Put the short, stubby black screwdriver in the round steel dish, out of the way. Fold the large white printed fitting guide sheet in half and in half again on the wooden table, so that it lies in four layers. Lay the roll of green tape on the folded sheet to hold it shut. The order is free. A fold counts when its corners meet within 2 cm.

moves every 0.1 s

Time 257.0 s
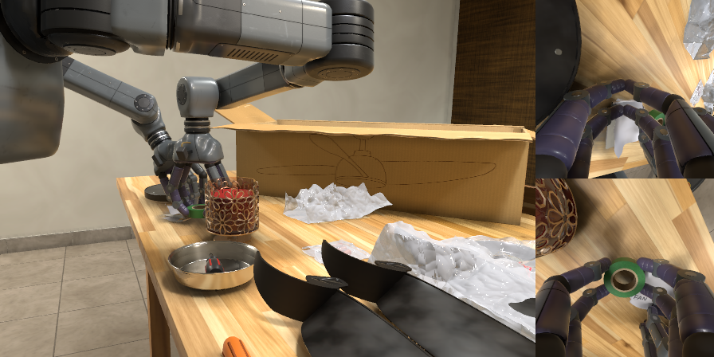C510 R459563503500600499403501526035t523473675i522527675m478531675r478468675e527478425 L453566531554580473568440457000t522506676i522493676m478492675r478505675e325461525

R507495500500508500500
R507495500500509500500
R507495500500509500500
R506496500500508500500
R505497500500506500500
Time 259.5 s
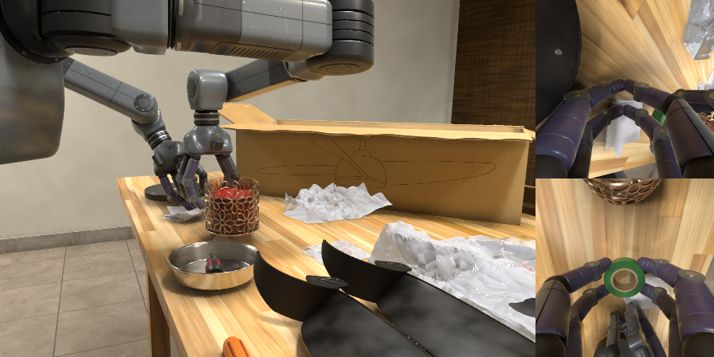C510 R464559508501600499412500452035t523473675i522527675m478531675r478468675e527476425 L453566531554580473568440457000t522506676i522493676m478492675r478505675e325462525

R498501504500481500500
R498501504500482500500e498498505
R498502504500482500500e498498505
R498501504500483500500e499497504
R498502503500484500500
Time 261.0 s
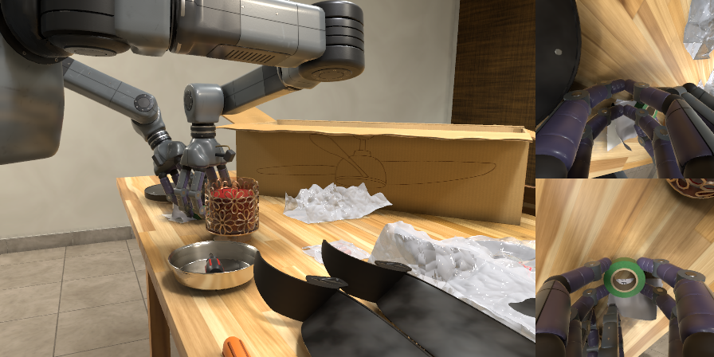C510 R461567512500600499444500417035t523473675i522527675m478531675r478468675e524478431 L453566531554580473568440457000t522506676i522493676m478492675r478505675e325462525

hold
hold
hold
hold
hold
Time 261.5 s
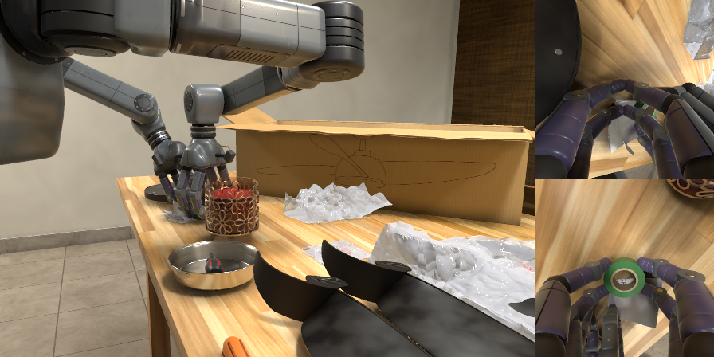C510 R461567512500600499444499417035t523473675i522527675m478531675r478468675e524478431 L453566531554580473568440457000t522506676i522493676m478492675r478505675e325462525

hold
hold
hold
hold
hold
L500496500498501499500
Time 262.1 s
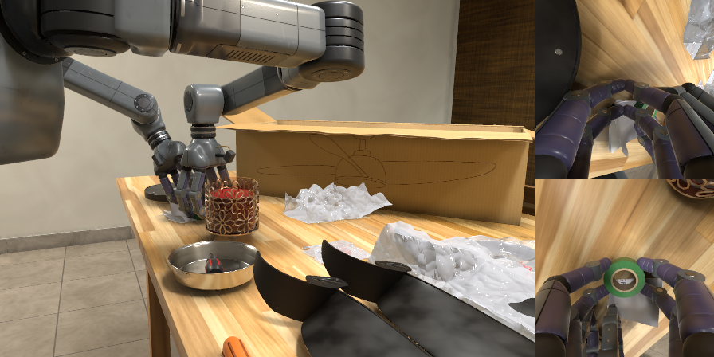C510 R461567512500600499444500417035t523473675i522527675m478531675r478468675e524478431 L453566531554580473568440457000t522506676i522493676m478492675r478505675e325462525

L499493500495502497500
L498492501494502496500
L498491501494502496500
L496490496494502494500
L494489492494501492500
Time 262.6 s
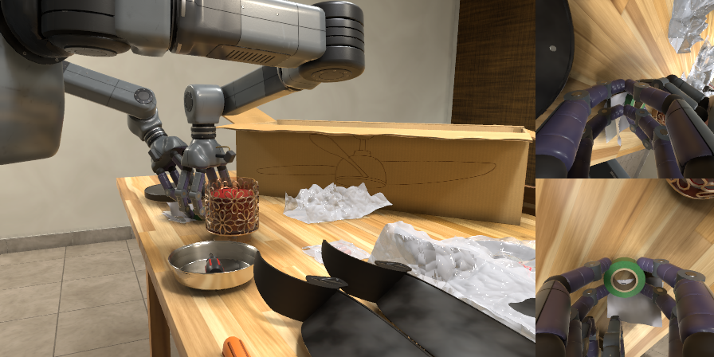C510 R461567512500600499444499417035t523473675i522527675m478531675r478468675e524478431 L451561530560571463560430462000t522506676i522493676m478492675r478505675e319468525

L492489489494500491500
L491489486494500491500
L489491481494501492500
L488493478496501493500e477507492
L488497479497500496500e481502493
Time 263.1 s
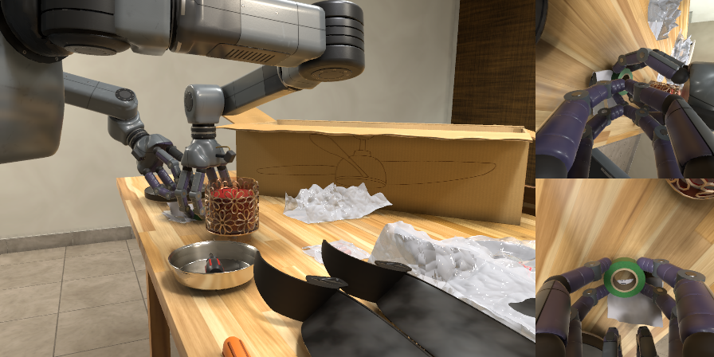C510 R461567512501600499444499417035t523473675i522527675m478531675r478468675e524478431 L446555520569558457549419468000t522506676i522493676m478492675r478505675e306474521

L490499482498500498500t500488494i500519491m500516493r500483492e488500495
L495500489t500495497i500509496m500506497r500493497
L499500497499500499500t500498499i500504498m500502499r500497499
Lm500502499r500498499
Lt500498499i500504498
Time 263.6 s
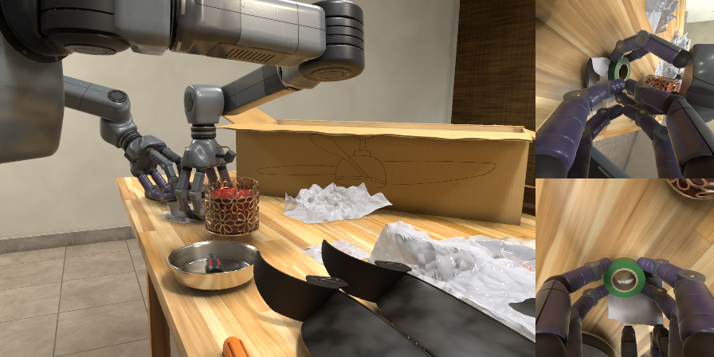C510 R461567512501600499444499417035t523473675i522527675m478531675r478468675e524478431 L444555516570556456548417470000t522508676i522492676m478490676r478506676e302474520

L500500500500500501500t500498498
L500503501502500503500r500497498
L499505501504500505500i500504498
L498506501504500506500
L497507502504500507500
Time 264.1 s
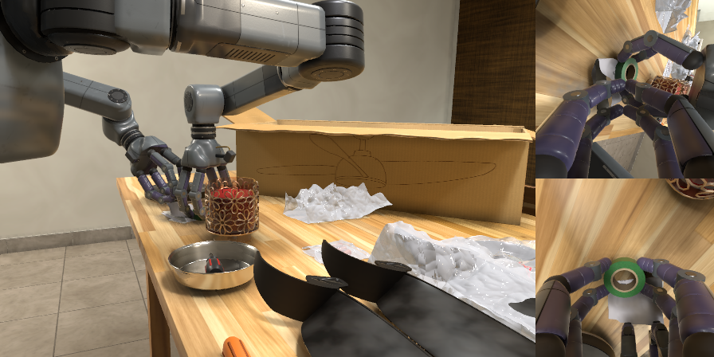C510 R461567512501600499444499417035t523473675i522527675m478531675r478468675e524478431 L443558517565564459554423466000t522508675i522492676m478490675r478506675e304471520

L498506501504500507500t500495498i500507497m500506497r500493497
L499506501504500506500t500489495i500516492m500514493r500485493
L498505501504500506500t500485493i500522489m500520490r500479489
L498504501504500506500t500485493
L499504501504500505500r500480490
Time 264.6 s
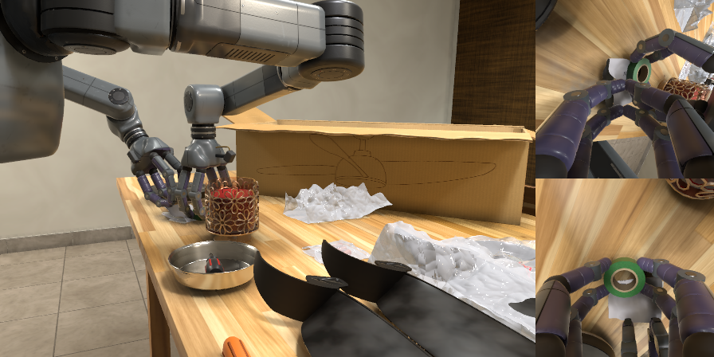C510 R461567512501600499444499417035t523473675i522527675m478531675r478468675e524478431 L442561517557574464562432461000t522507675i522493675m478491675r478505675e309465522

L499504501503500505500m500520491
L499504500503500505500t500485494e511486502
L499504501504500505500i500522490r500480490
L499504501504500505500
L499504500503500505500t500485493i500523489
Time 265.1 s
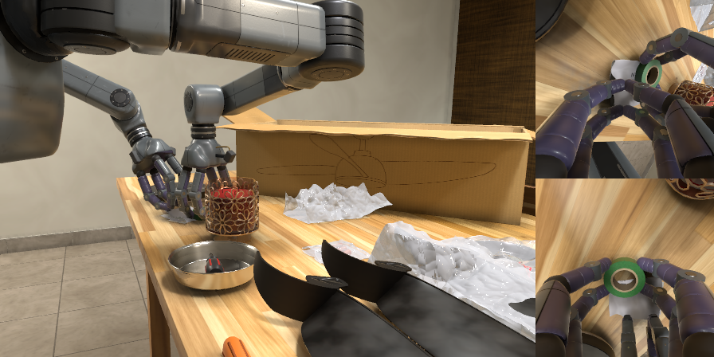C510 R461567512501600499444499417035t523473675i522527675m478531675r478468675e524478431 L441563518550581469568441457000t522506676i522493676m478491675r478505675e314458523

L499504500503500505500
L499505500502500504500
L500504501502500503500
L500504500502500503500
L500504500502500503500
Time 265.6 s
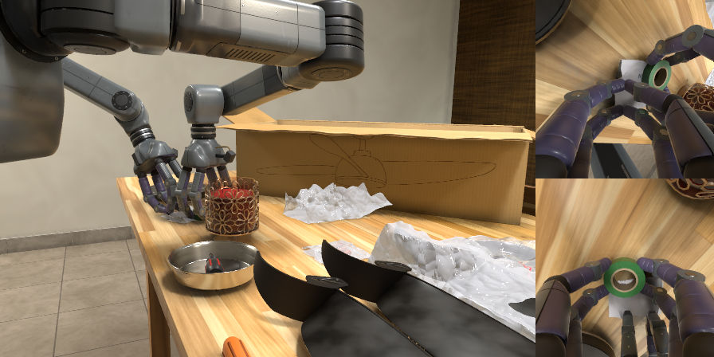C510 R461567512501600499444499417035t523473675i522527675m478531675r478468675e524478431 L441566518544585472572447455000t522506676i522493676m478491675r478505675e319455523

L500504500
L501502500501500501500
hold
L500500500
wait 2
L500501500
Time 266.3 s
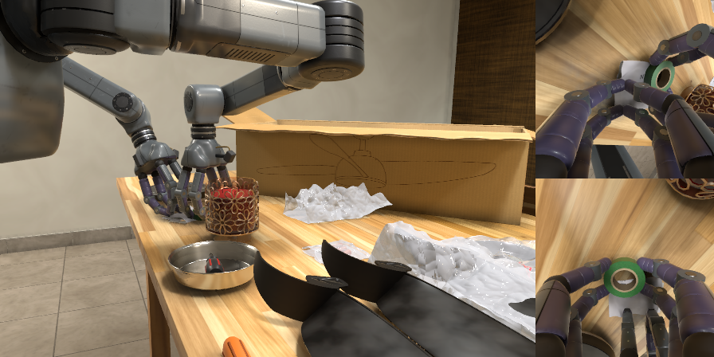C510 R461567512501600499444499417035t523473675i522527675m478531675r478468675e524478431 L441567518543586473573449454000t522506676i522493676m478491675r478505675e320454524

L500503500
L500503500
L500503500
L500503500
L500503500
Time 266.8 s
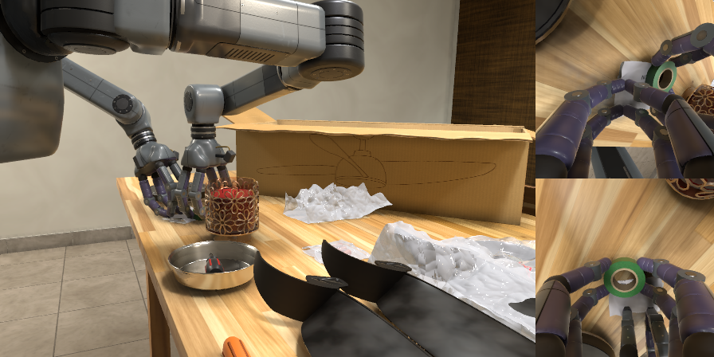C510 R461567512501600499444500417035t523473675i522527675m478531675r478468675e524478431 L441568518543586473573449454000t522506676i522493676m478491675r478505675e321454524

L500504500
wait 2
R501496498 Lr500479489
R503492496500498500500
R505493492500496500500 L500503500
R506497488500494500500
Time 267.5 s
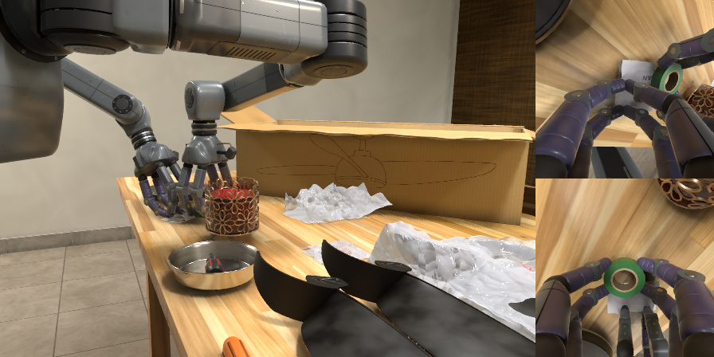C510 R462565510501600499446500416035t523473675i522527675m478531675r478468675e526477428 L441568518543586473573449454000t522506676i522493676m478492675r478505675e321455524

R507500486500493500500 L500502500
R506501487499493500500
R504503491499495500500
R501506494499497500500 L500503500
R500508497
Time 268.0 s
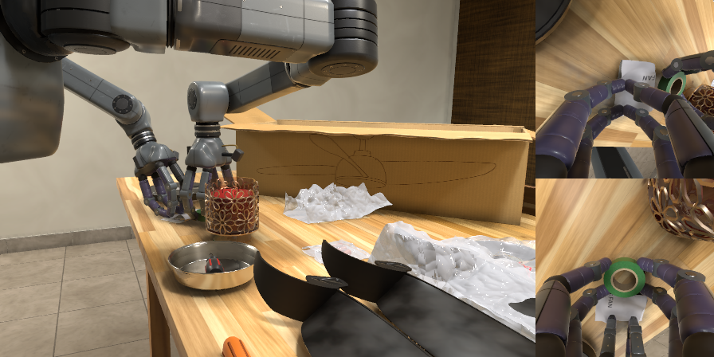C510 R465566504501600499455499410035t523473675i522527675m478531675r478468675e528477423 L441568518543586473573449454000t522506676i522493676m478492675r478505675e321455524

R499508499
hold
R500501501
hold
hold
R497501499
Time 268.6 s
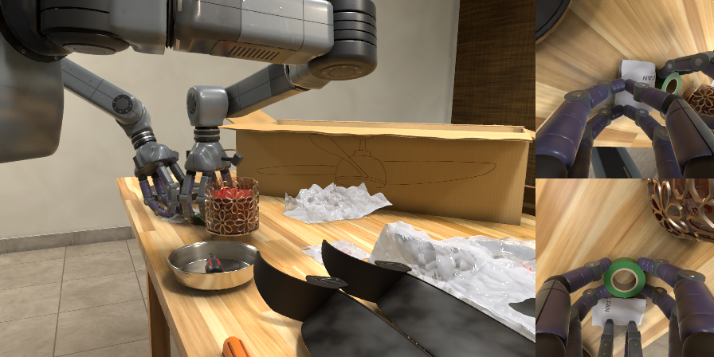C510 R465568503501600499455499410035t523473675i522527675m478531675r478468675e528477423 L441568518543586473573449454000t522506676i522493676m478492675r478505675e321455524

R494500498
R494500498500501500500
R495501500
R497501501500501500500
R498500501500502500500 L500502500
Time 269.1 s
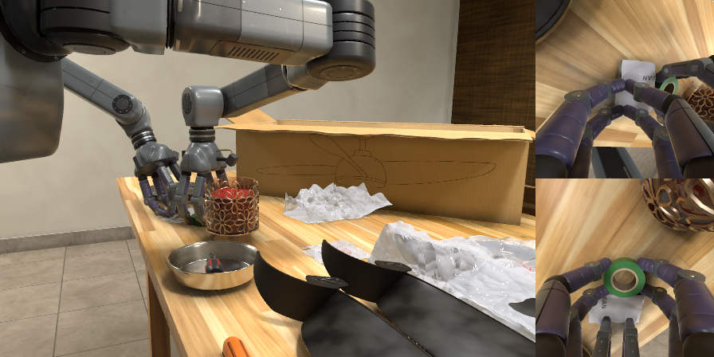C510 R462568503501600499454499411035t523473675i522527675m478531675r478468675e527478424 L441568518543586473573449454000t522506676i522493676m478492675r478505675e321455524

R498500501
R497501501500502500500 L500503500
hold
R498501500500501500500
R498501500500502500500
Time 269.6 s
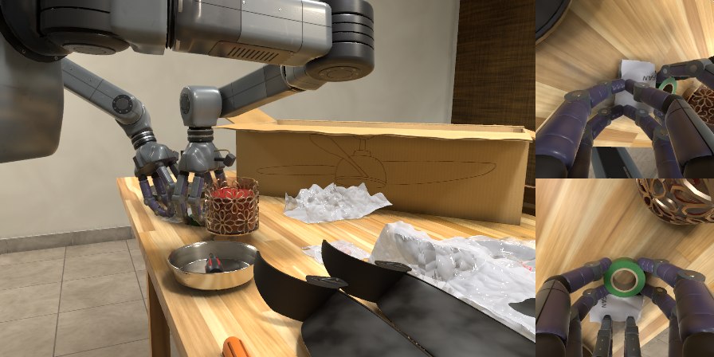C510 R461568503501600499451500413035t523473675i522527675m478531675r478468675e527478425 L441568518543586473573449454000t522506676i522493676m478492675r478505675e321455524

R497501501
hold
hold
hold
R500501500500501500500
R499501501
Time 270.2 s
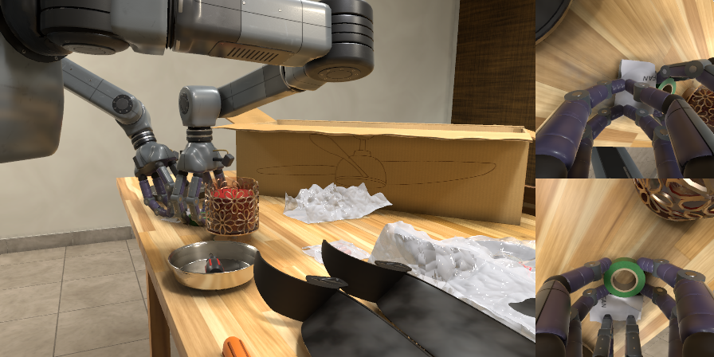C510 R460568503501600499449500414035t523473675i522527675m478531675r478468675e527478425 L441568518543586473573449454000t522506676i522493676m478492675r478505675e321455524

R499501501499502500500
hold
R499501501500501500500
R499501501500501500500
R499501501500501500500
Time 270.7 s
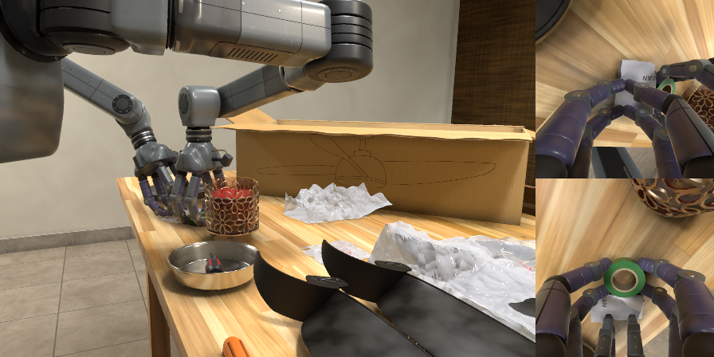C510 R460568503500600499447499415035t523473675i522527675m478531675r478468675e527478426 L441568518543586473573449454000t522506676i522493676m478492675r478505675e321455524

R499501501500501500500
R499501501500502500500
R499501501
R498501501500501500500
hold
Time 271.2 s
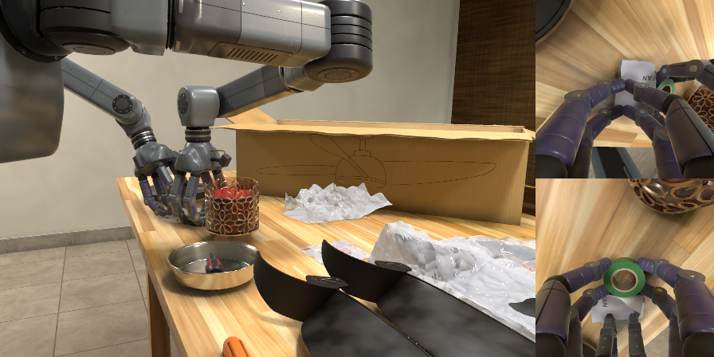C510 R459568503501600499444500417035t523473675i522527675m478531675r478468675e527478426 L441568518543586473573449454000t522506676i522493676m478492675r478505675e321455524

R499501501499501500500
R498501501499502500500
hold
R499501501500501500500
R498501501
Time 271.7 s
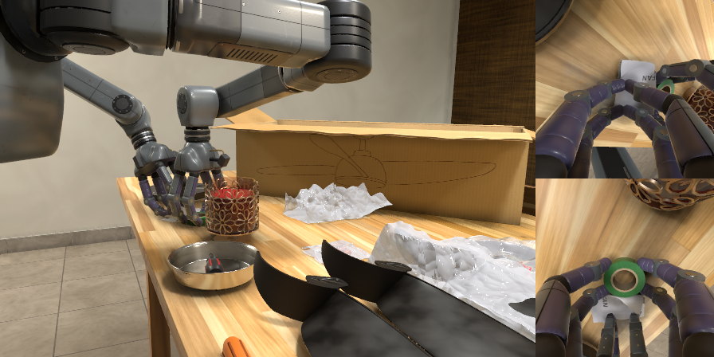C510 R459568504501600499442499419035t523473675i522527675m478531675r478468675e526478426 L441568519543586473573449454000t522506676i522493676m478492675r478505675e321455524

R498501501500501500500
R498501501500501500500
R498501501500501500500
hold
R498501501499501500500
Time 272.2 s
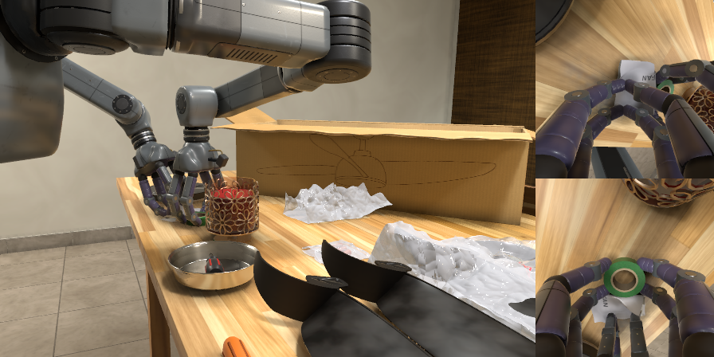C510 R459568504501600499440500420035t523473675i522527675m478531675r478468675e526478427 L441568519543586473573449454000t522506676i522493676m478492675r478505675e321455524

hold
R499501501500500500500
hold
hold
L500502499498500501500
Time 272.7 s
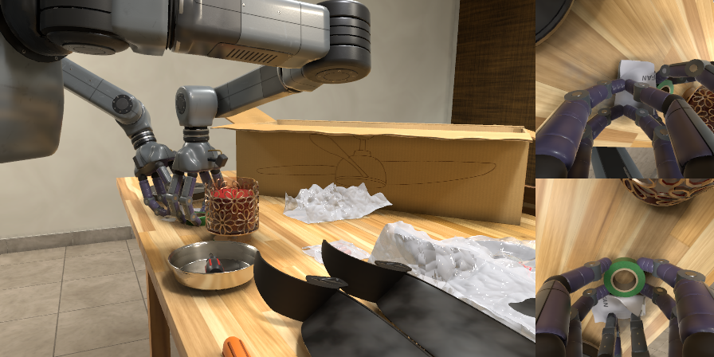C510 R458568504501600499439500421035t523473675i522527675m478531675r478468675e526479427 L441568519543586473573449454000t522506676i522493676m478492675r478505675e321455524

L501502500496500503500
L501502500494500503500
L501502500494500504500
L501503499495499503500
L501503498497495502500
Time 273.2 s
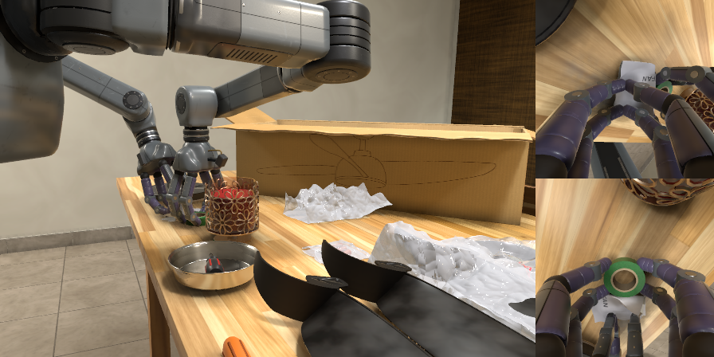C510 R458568504501600499439500421035t523473675i522527675m478531675r478468675e526479427 L441568519540586467576449460000t522507676i522494676m478491675r478505675e322457525

L501503497498491501500
L502504497499490500500
L502503498499489500500
L502503498499489500500
L502503498499490500500
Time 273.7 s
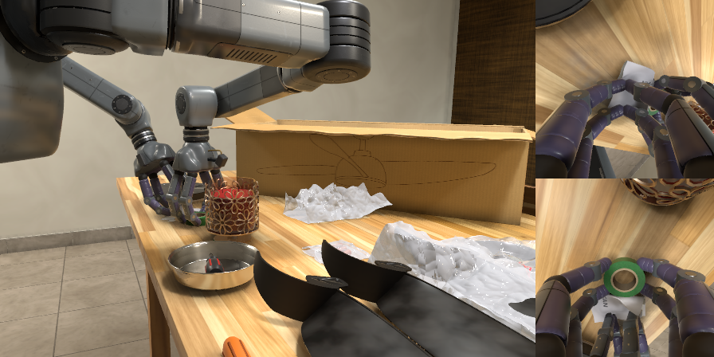C510 R458568504501600499439500421035t523473675i522527675m478531675r478468675e526479427 L442568518545585475583449476000t522507676i522494676m478491675r478505675e322453524

L501503498499491501500
L501504498501494500500
L500504498503498499500
L500504498504499499500
L500504498505500499500
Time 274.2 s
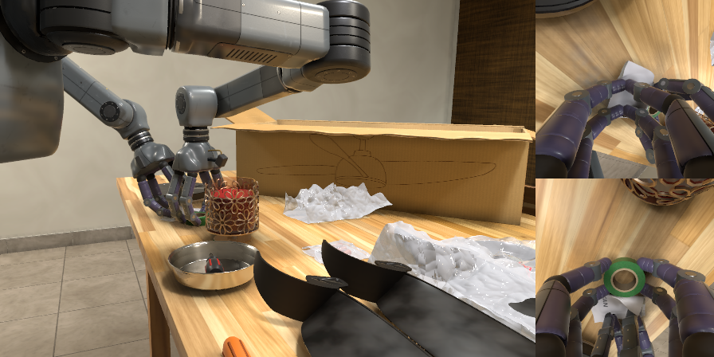C510 R458568504501600499439500421035t523473675i522527675m478531675r478468675e526479427 L442568518548586483584449479000t522507676i522494676m478491675r478505675e325446522

L500504497505500499500
L500503498504500499500
L500502500
L500502500501501500500
L499502501
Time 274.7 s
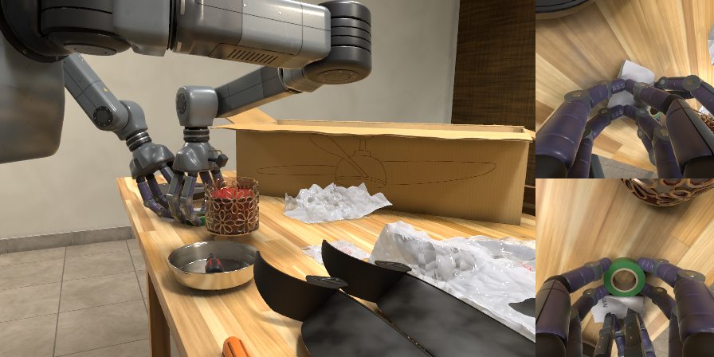C510 R458568504501600499439500420035t523473675i522527675m478531675r478468675e526479427 L442568518549586487583449476000t522507676i522493676m478492675r478505675e337431518

hold
hold
L501502500
hold
hold
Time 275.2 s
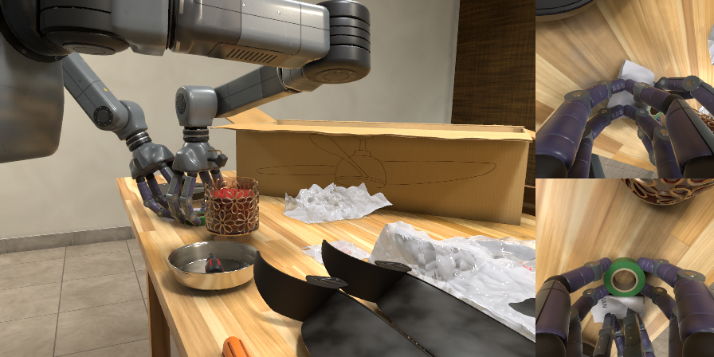C510 R458568504501600499439500420035t523473675i522527675m478531675r478468675e526479427 L442568518549586487583449476000t522507676i522493676m478492675r478505675e337431518

hold
R503500500500498500500
R505499500500496500500
R506499501500496500500 L500503501
R507498501500496500500
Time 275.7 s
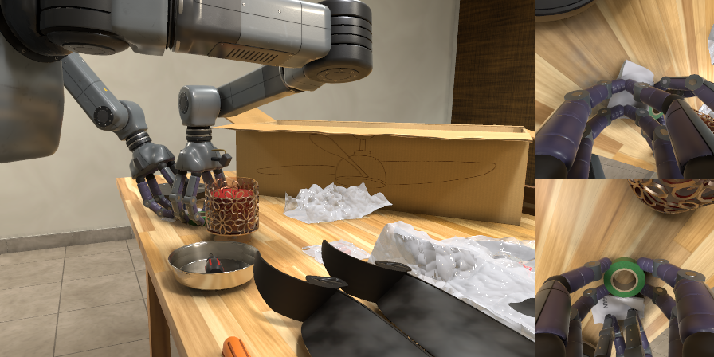C510 R460568504500600499444499417035t523473675i522527675m478531675r478468675e527478426 L442568518549586487583449476000t522507676i522493676m478492675r478505675e337432518

R507498501500496500500
R507498501500496500500
R508498502500496500500
R511497505500496500500
R516495510500496500500
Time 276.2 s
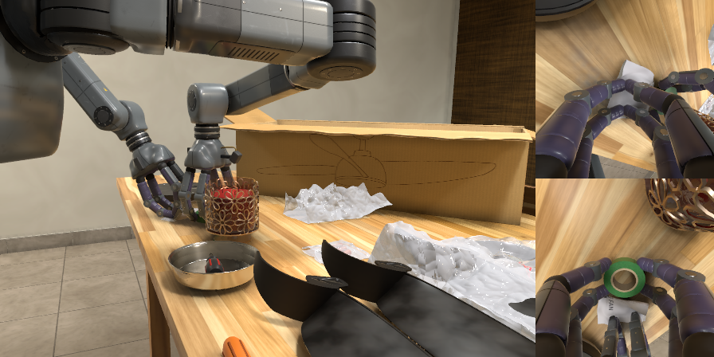C510 R465567505500600499451499413035t523473675i522527675m478531675r478468675e527478424 L442568518549586487583449476000t522507676i522493676m478492675r478505675e336432518

R520494514500497500500
R523493514500497500500
R526494511
R528495506500499500500e503495492
R528497501e504494489 Le508495497
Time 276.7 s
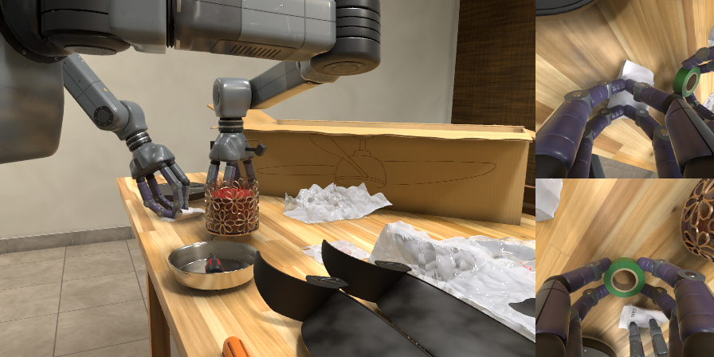C510 R479563511500600499454499411035t523473675i522527675m478531675r478468675e528476421 L442568518549586487583449476000t522507676i522493676m478492675r478505675e336432518

R524497499
R519498499
R511499500
hold
hold
hold
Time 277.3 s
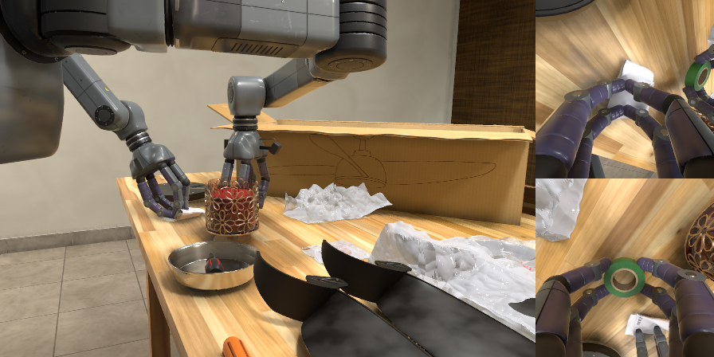C510 R486563511500600499454499411035t523473675i522527675m478531675r478468675e530475417 L442568518549586487583449476000t522507676i522493676m478492675r478505675e338431517

L500502501501501499500
L500502501502502499500
hold
hold
hold
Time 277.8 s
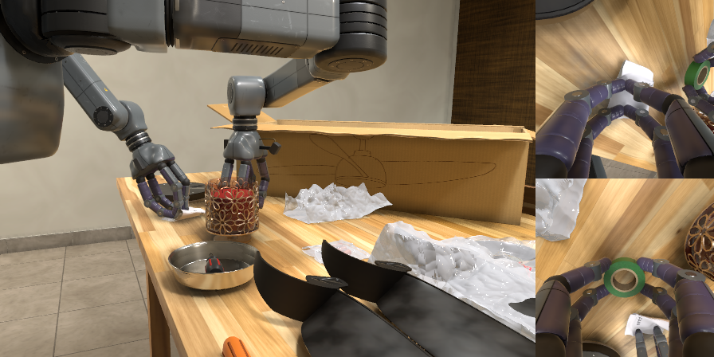C510 R486563511500600499454499411035t523473675i522527675m478531675r478468675e530475417 L442568518550586488582449474000t522507676i522493676m478492675r478505675e338430517

L501502500501503500500
L502502500502507500500
L502502500503508501500
L502502499505507502500
L503502498507506504500m500519491
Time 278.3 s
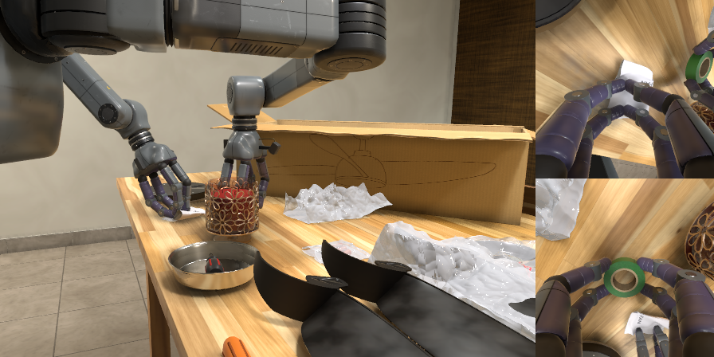C510 R486563511500600499454499411035t523473675i522527675m478531675r478468675e530475417 L443568518547587486579452463000t522506676i522493676m478492674r478505675e336434519

L503502498507505506500
L503503499506504507500
L503503499506504508500
L503503498505503509500
L503504498505503509500
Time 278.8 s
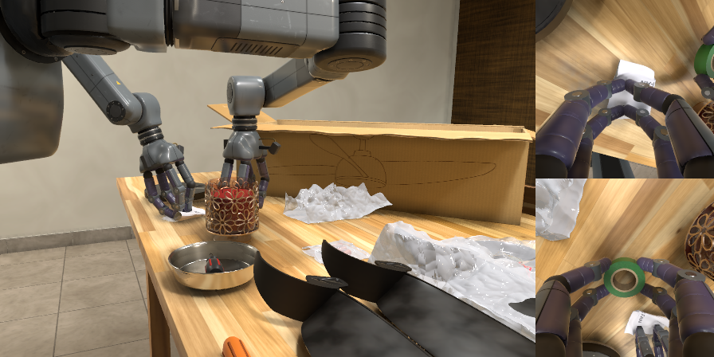C510 R486563511500600499454499411035t523473675i522527675m478531675r478468675e530475417 L444568517533594493581467452000t522506676i522493676m478493674r478506675e347428515

L503504499505503509500
L503504499504502509500
L502504499501501507500
L501504500498500504500
L500504500497500502500
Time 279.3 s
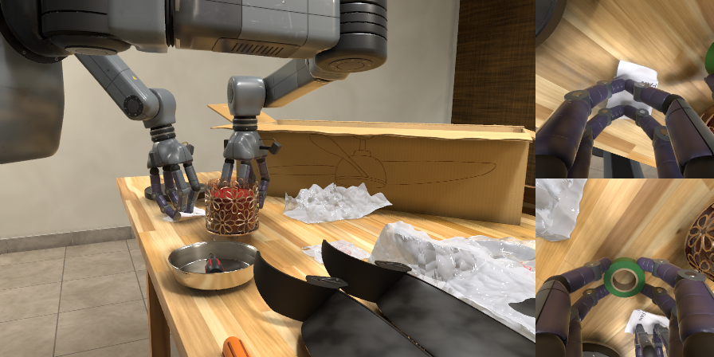C510 R486563511500600499454499411035t523473675i522527675m478531675r478468675e530475417 L445568517520598495583480449000t522506676i522493676m478493674r478506675e353429515

L500503500498500501500
L500503500499500501500
hold
hold
hold
hold
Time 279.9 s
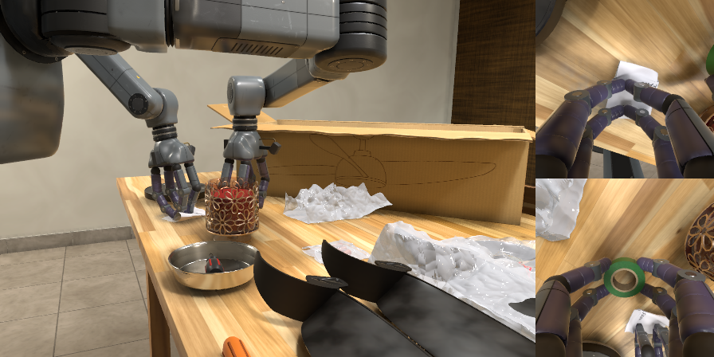C510 R486563511500600499454499411035t523473675i522527675m478531675r478468675e530475417 L445568517519598493584480449000t522507676i522493676m478492674r478506675e353431516

L500503499t500487493i500520489m500517492r500481490
L501503498500500501500t500496497i500508495m500507497r500493496
L502503498t500506499i500495498m500496500r500506499
L503502498501500502500t500509500i500490500m500491501r500510500
L503502497t500510501i500489501m500490502r500509501
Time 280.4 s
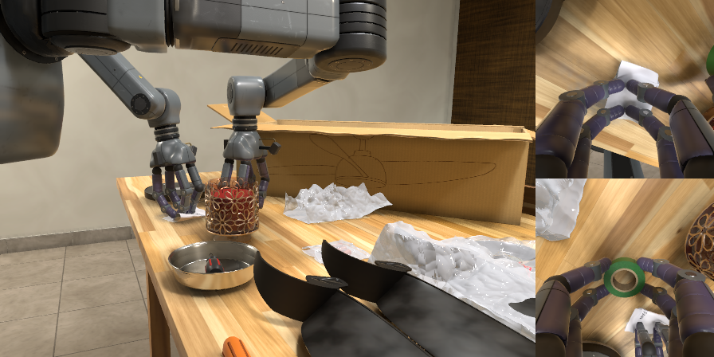C510 R486563511500600499454499411035t523473675i522527675m478531675r478468675e530475417 L446568517517598494584482449005t522512675i522488675m478490674r478512675e354430515

L503501497501500501500t500509502m500490503
L503502498501500501500t500508501i500492501m500490503r500505501
L503502498t500510502i500491502m500487503r500507501
L502502498500500502500t500507501i500491502m500487503r500507501
L502503498501500502500t500507500i500490501m500485502r500509500
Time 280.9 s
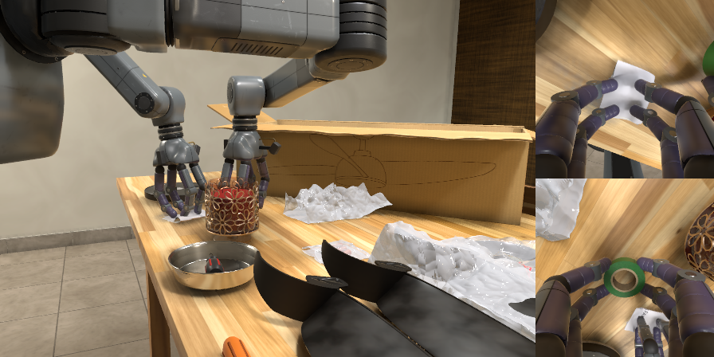C510 R486563511500600499454499411035t523473675i522527675m478531675r478468675e530475417 L448568516514599495584485449025t522524677i522480676m478482675r478518676e357430514

L502503498t500502500m500485503r500509501
L502503498501500501500t500498500i500492501m500486503r500509501
Lt500498499i500498500m500493502r500503500
Lt500494498i500509498m500506499r500492498
L499504500t500490496i500518495m500515496r500483495
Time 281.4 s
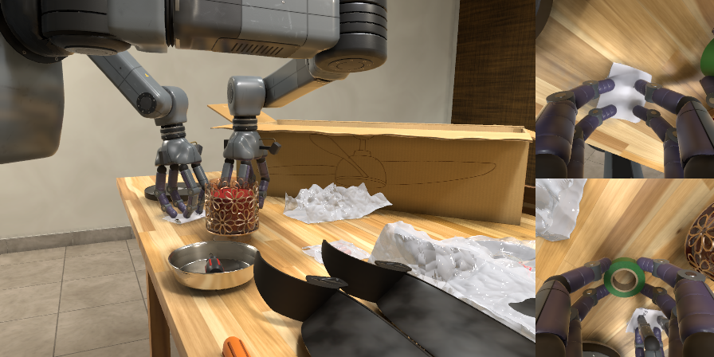C510 R486563511500600499454499411035t523473675i522527675m478531675r478468675e530475417 L448568515513599496585487448024t522521675i522478675m478480674r478520674e359430514

Lt500487496i500521493m500519494r500479493
R500500500 Li500515495r500486495
Lt500497500i500504500m500504500r500496500
Lt500501502i500497503m500500502r500500502
Lt500500501i500499502m500502501r500498501
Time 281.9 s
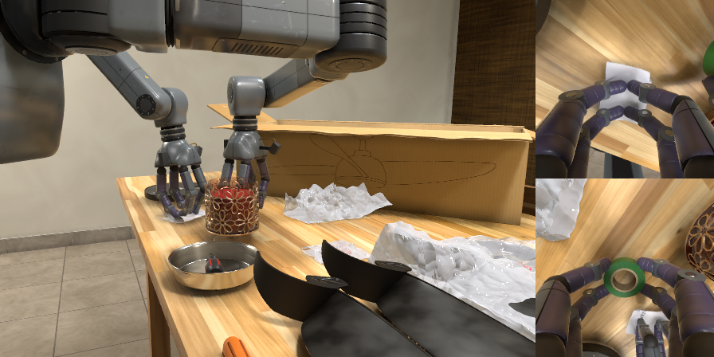C510 R486563511500600499454499411035t523473675i522527675m478531675r478468675e530475417 L448568515513599496585487448000t522512673i522493672m478491673r478508672e359430514

Lt500493498i500508497m500511496r500489496
Lt500491497i500512495m500514494r500486494
Lt500491497i500511495m500514494r500486494
Lt500492497i500510496
Li500511496m500515494r500486494
Lt500492497r500485494
Lt500491496
Li500512495m500515493
Lt500490496m500516493r500484493
hold
L500501500500500501500
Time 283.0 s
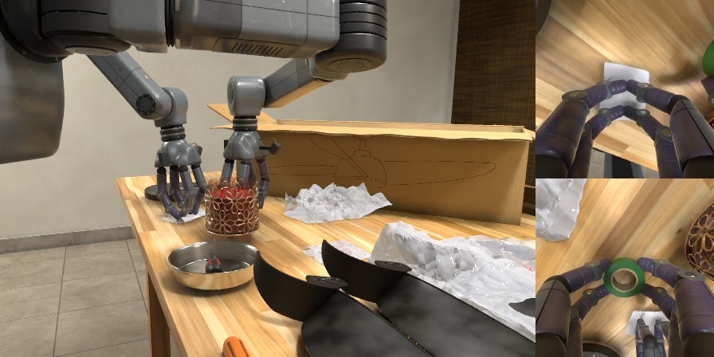C510 R486563511500600499454499411035t523473675i522527675m478531675r478468675e530475417 L448568515513599496585487448000t522509674i522495672m478492674r478506674e359430514

L500502500500500503500t500489495i500513494m500517492
L501503500501500504500
L501504500502500504500r500483492
L500504499502500504500
hold
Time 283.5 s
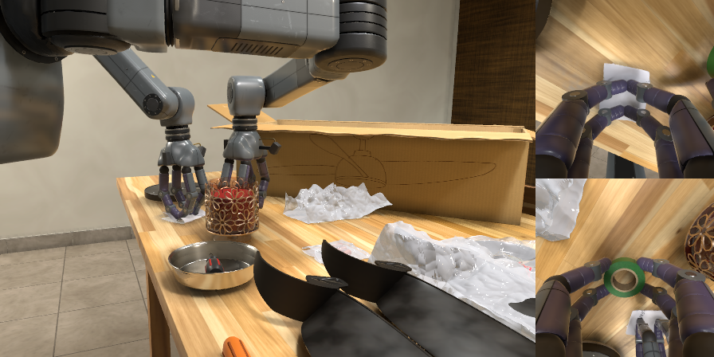C510 R486563511500600499454499411035t523473675i522527675m478531675r478468675e530475417 L449569515507600499585493448000t522509674i522495672m478493674r478506674e363430513

hold
L499504500
hold
L500505500
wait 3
L499504500498500497500
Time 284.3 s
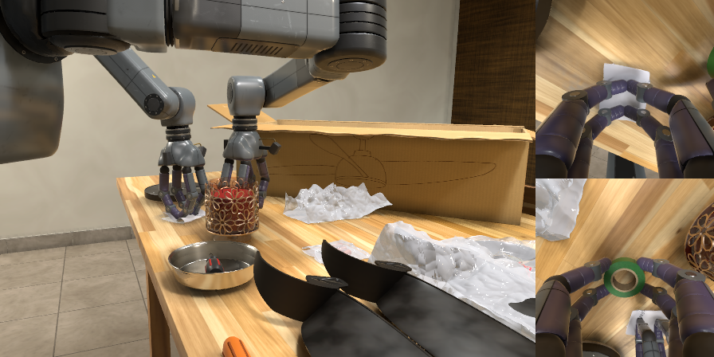C510 R486563511500600499454499411035t523473675i522527675m478531675r478468675e530475417 L449569515507600498585493448000t522509674i522495672m478493674r478506674e364430513

L498503501495500493500
L496503502493500489500
L496503502492500486500
L496502502492501486500
L496503502492501486500
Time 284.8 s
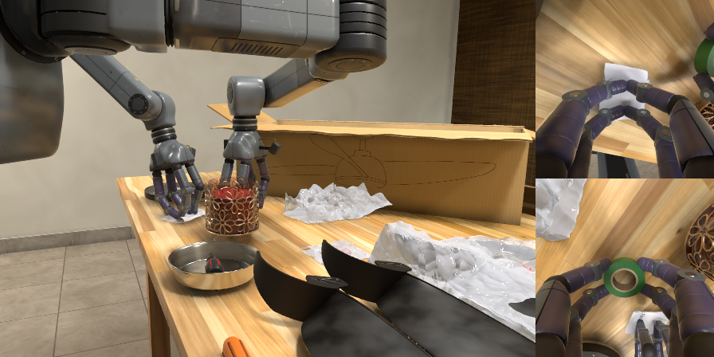C510 R486563511500600499454499411035t523473675i522527675m478531675r478468675e530475417 L448569516529595485580468450000t522509674i522495672m478493673r478506674e347436519

L497503502492500486500
L500500500500500501500t500500502i500497504m500499503r500500502
Li500498503m500500502r500499502
Lt500498502i500500503m500501502
Lt500495500i500503501m500503501r500494500
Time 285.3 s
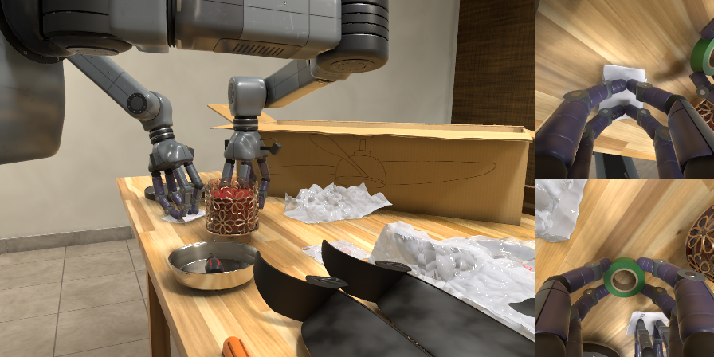C510 R487563510500600499454499411035t523473675i522527675m478531675r478468675e530475417 L448568515530594483580466450000t522510677i522494676m478493675r478509677e343438521

Lt500493499r500493499
Lt500492499i500504500m500505500
Lt500493497i500506498m500505498r500490496
Lt500487494i500515493m500514494r500481491
Lt500481490i500523488m500522488r500473486
